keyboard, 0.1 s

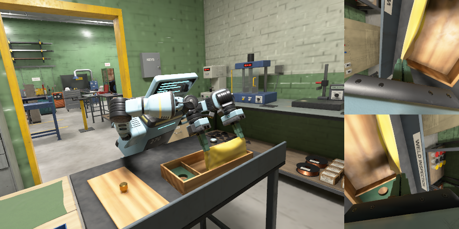R 121 319 745, 26 87 -42, 46 -49 -74, 2. L 309 317 861, 25 87 -42, -46 49 74, 2. Base. Camera 463, -2 21 98, 100 8 0

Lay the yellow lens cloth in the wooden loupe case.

R> a6 f12 w9 i2 j1 x2 L> a5 f12 w9 i2 j1 z3
